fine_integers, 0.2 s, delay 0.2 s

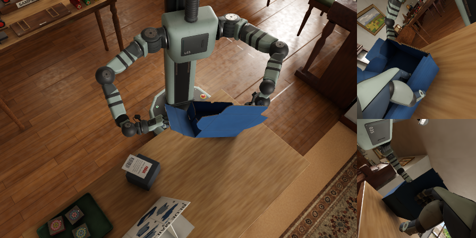R 466 -219 872, 6 82 -57, 4 56 82, 58, tips 13 4 105, 17 75 105, 3 75 105, -11 75 102. L 497 97 807, -1 -6 -100, 24 97 -6, 4, tips 14 -32 103, 17 -49 103, 4 -48 102, -10 -48 100. Base. Camera 1161 -399 2017, -52 16 -84, 28 96 1
46646,-21938,87221,1020,27463,14447,5834,1265,394,10487,1724,7520,10535,349,7455,10508,-1050,7538,10236,49650,9681,80708,-3846,-31127,1000,391,1398,-3214,10328,1685,-4904,10324,428,-4827,10196,-998,-4773,9985,0,0,0

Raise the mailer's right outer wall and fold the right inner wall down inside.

47561,-19130,87900,1061,27804,13903,5882,1281,400,10477,1720,7539,10533,351,7624,10505,-1057,7550,10240,49588,9596,80330,-3924,-31091,844,0,1203,-6386,8413,1695,-2984,9356,428,-4226,9896,-998,-4672,9985,7,11,-2
